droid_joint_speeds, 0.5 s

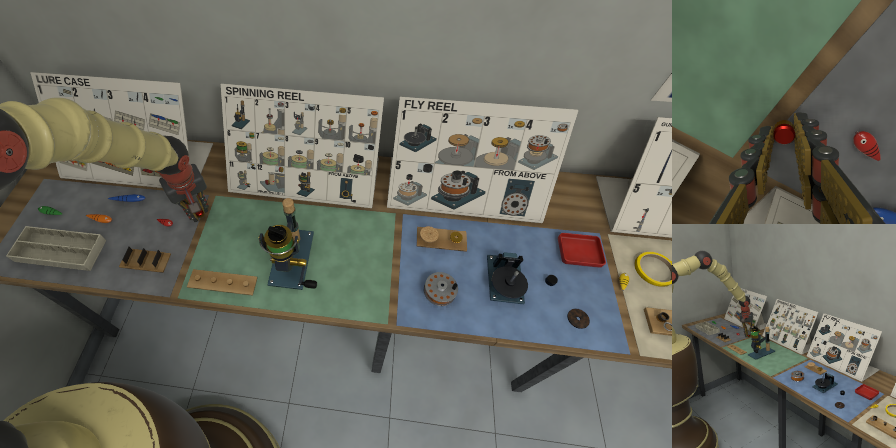R joints 20 24 40 79 17 28 -57, 643 -179 27, 20 8 -98, -38 93 0, 21. Torso joints 158. Base. Camera -58 -470 932, 54 -7 -84, -17 -99 -2

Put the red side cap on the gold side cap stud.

[-0.01, -0.02, -0.05, 0.02, -0.14, 0.06, 0.13, 0.91, 0.000, 0.000, 0.000, 0.000]
